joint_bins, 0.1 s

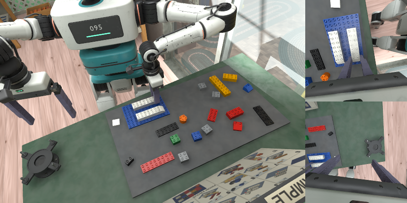R joints 120 29 -103 81 -64 97 -129, 493 -155 237, 0 0 -100, 0 -100 0, 128. L joints 98 54 -103 135 89 -82 3, 315 191 36, 0 0 -100, -97 -22 0, 31. Torso joints 348. Base. Camera 896 176 718, -64 0 -77, 13 99 -10

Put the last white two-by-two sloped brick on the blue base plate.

128 128 128 129 128 128 128 255 129 128 129 129 129 127 129 91 128 128 128 128
